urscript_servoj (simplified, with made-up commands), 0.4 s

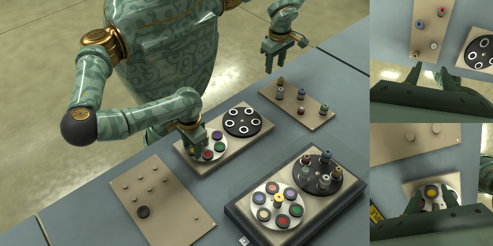R joints 103 40 -108 128 -124 91 -27, 367 -143 900, 0 0 -100, -100 0 0, 49. L joints 119 70 -106 144 129 -104 105, 317 261 985, -1 0 -100, 0 -100 0, 47. Torso joints 295. Camera 936 -494 1764, -58 34 -74, 58 81 -8
right: servoj([1.7969, 0.6945, -1.8899, 2.2426, -2.1708, 1.5833, -0.4794])
right: rq_move(141)
left: servoj([2.0714, 1.2271, -1.8550, 2.5114, 2.2466, -1.8193, 1.8350])
left: rq_move(145)
set_torso([0.295])

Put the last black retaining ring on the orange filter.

right: servoj([1.8114, 0.6969, -1.8807, 2.2472, -2.1564, 1.5929, -0.4859])
right: rq_move(160)
